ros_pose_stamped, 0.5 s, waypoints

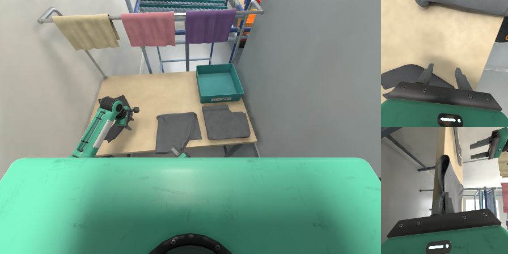R 359 107 15, 70 65 -31, 23 21 95, 5. L 504 373 95, 8 1 -100, -100 0 -8, 56. Base. Head 0 62. Camera 117 2 786, 47 0 -88, 0 -100 0
right_pose: {position: {x: 0.3593, y: 0.1065, z: 0.0150}, orientation: {x: 0.322, y: 0.743, z: 0.538, w: 0.235}}
right_gripper: {position: 0.0054}
left_pose: {position: {x: 0.5035, y: 0.3734, z: 0.0955}, orientation: {x: -0.706, y: 0.707, z: -0.026, w: 0.030}}
left_gripper: {position: 0.0562}
base: {forward: 0.0000, left: 0.0000, turn_left: 0.000}
head: {pan: -0.001, tilt: 1.082}

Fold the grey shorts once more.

right_pose: {position: {x: 0.3606, y: 0.1069, z: 0.0192}, orientation: {x: 0.322, y: 0.742, z: 0.539, w: 0.235}}
right_gripper: {position: 0.0004}
base: {forward: -0.0001, left: -0.0001, turn_left: 0.000}
head: {pan: -0.002, tilt: 1.082}
